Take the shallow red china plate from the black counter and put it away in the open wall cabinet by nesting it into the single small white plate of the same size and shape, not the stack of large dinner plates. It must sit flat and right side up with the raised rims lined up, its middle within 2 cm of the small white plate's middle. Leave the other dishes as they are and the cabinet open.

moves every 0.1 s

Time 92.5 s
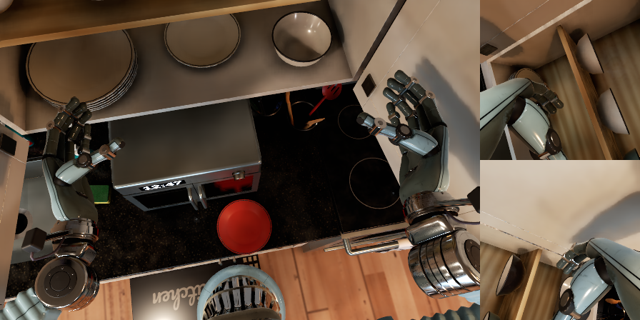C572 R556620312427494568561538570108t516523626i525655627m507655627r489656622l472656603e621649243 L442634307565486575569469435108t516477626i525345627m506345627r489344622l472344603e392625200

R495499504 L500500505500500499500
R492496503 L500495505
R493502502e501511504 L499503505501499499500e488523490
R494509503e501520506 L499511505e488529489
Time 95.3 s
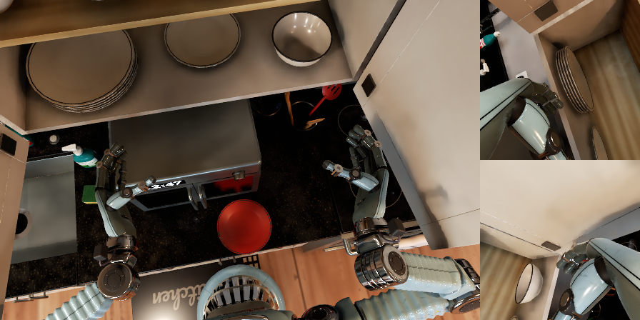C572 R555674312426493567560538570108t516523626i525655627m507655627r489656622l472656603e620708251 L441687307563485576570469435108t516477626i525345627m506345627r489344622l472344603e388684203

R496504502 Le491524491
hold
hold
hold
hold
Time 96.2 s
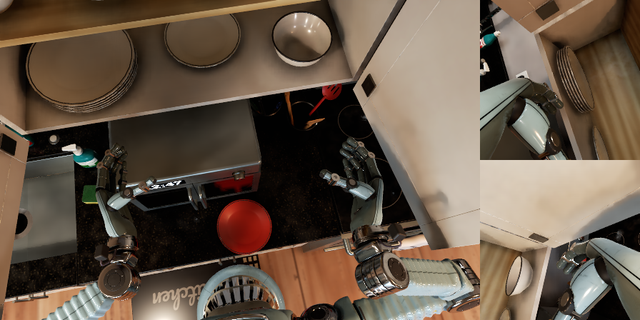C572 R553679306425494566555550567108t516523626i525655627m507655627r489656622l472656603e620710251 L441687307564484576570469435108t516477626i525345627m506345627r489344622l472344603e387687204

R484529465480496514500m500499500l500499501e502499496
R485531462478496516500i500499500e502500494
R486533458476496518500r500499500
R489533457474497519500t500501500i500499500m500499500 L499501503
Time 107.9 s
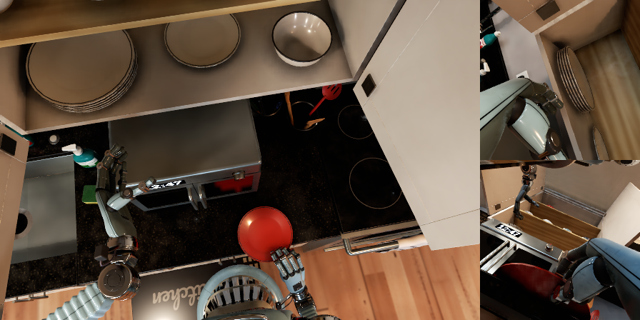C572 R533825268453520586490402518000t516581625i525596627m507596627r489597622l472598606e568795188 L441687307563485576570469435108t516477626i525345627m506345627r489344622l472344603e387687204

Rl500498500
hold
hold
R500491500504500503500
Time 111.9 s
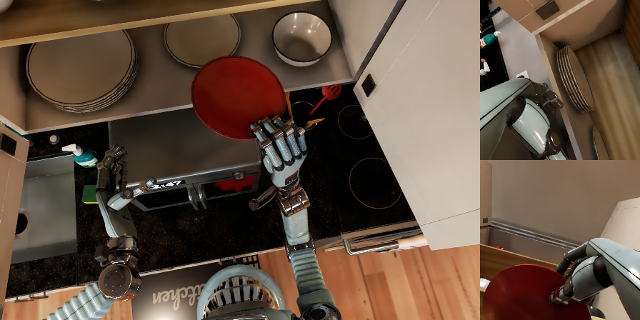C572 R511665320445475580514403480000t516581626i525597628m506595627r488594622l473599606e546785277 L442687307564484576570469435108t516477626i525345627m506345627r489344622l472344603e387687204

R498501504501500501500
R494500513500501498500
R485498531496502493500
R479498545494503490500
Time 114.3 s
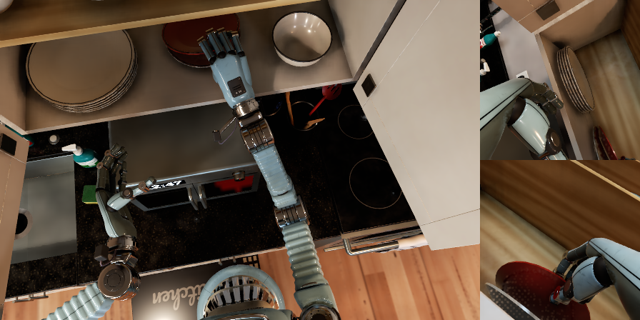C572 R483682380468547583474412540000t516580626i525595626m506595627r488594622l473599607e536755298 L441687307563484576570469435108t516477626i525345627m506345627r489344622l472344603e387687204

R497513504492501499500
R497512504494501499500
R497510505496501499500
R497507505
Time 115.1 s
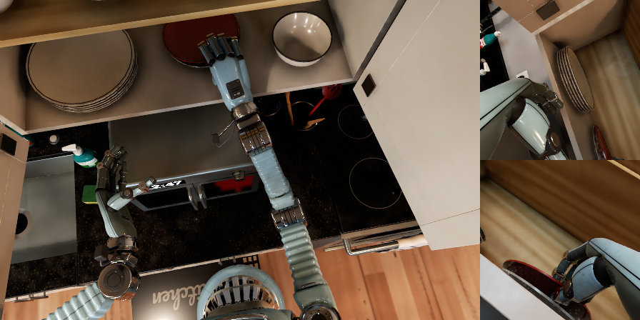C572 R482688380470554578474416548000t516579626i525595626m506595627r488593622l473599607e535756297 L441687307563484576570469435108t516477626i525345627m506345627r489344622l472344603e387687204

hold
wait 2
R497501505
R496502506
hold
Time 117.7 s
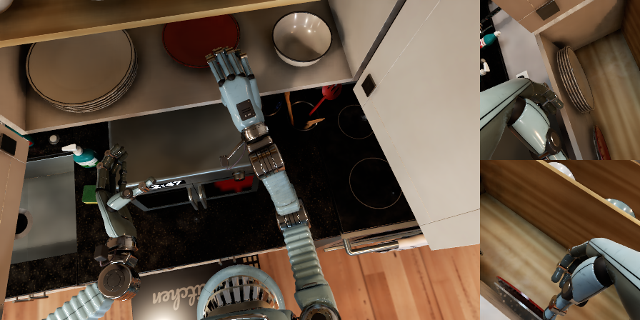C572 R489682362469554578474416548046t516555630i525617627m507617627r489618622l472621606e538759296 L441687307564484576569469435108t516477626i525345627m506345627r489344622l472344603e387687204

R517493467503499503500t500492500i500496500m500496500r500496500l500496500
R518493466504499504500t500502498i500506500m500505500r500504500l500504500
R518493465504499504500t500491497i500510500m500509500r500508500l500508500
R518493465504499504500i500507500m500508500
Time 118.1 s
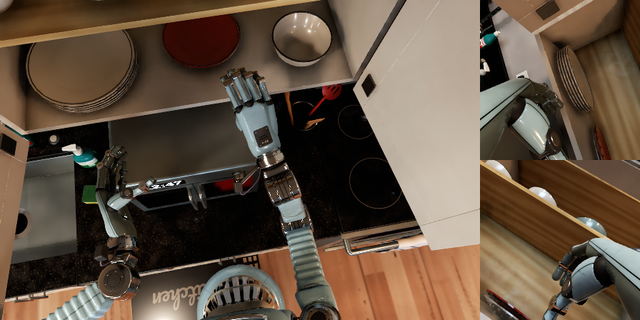C572 R498678346465547581479412542060t516547628i525623627m507623627r489624622l472627607e541764294 L441687307564484576569469435108t516477626i525345627m506345627r489344622l472344603e387687204

R517493468504498504500t500493499i500505500m500505500
R510496482t500504500
R502499496500500501500t500510500i500503500m500502500
Rt500504501i500497500m500499500
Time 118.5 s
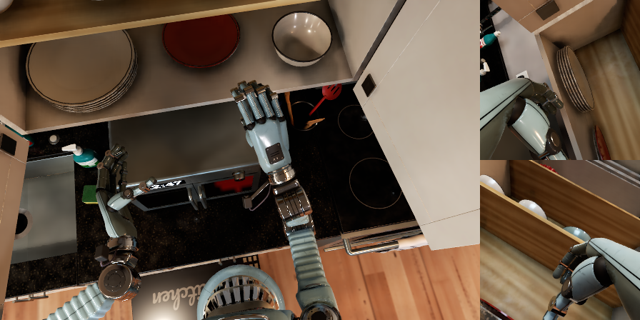C572 R502676339463543582482410539061t516549628i525626627m507626627r489627622l472629606e543766293 L441687307564485576570469435108t516477626i525345627m506345627r489344622l472344603e387687204

Rt500503500i500501500m500501500
Rt500503500i500498500m500499500
Rt501508500i499497500m500498500
R500499502t501500500i500501500m500501500
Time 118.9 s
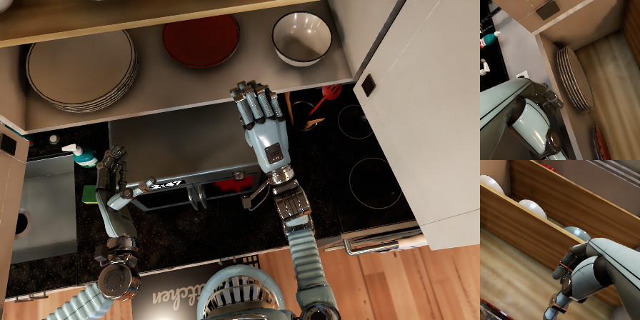C572 R502676339463543582482410539054t516553628i525623627m507624627r489627622l472629606e542766293 L441687307563484576570469435108t516477626i525345627m506345627r489344622l472344603e387687204

Rt500500499
Rt500498500
hold
Ri500501500
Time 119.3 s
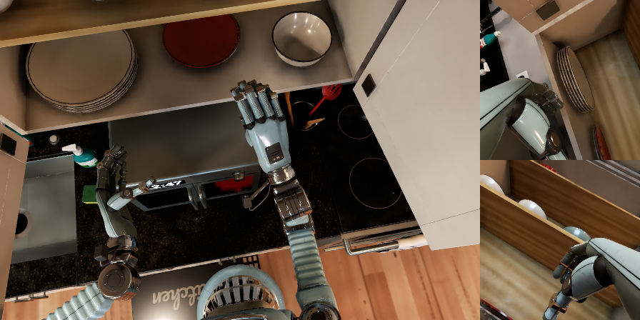C572 R502676339463543582482410539058t516552628i525626628m507626627r489627622l472629606e543765293 L441687307563484576570469435108t516477626i525345627m506345627r489344622l472344603e387687204

hold
hold
hold
hold
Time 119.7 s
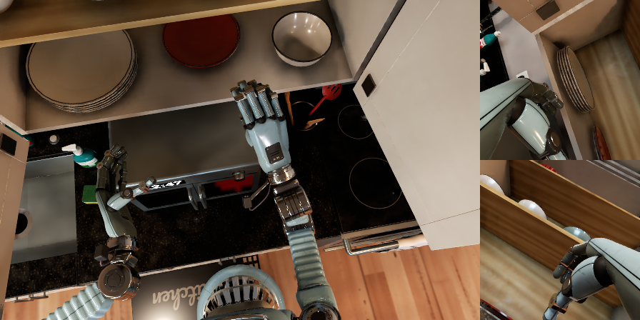C572 R502676339463543582482410539058t516552628i525626628m507626627r489627622l472629606e543765293 L441687307563484576570469435108t516477626i525345627m506345627r489344622l472344603e387687204

done
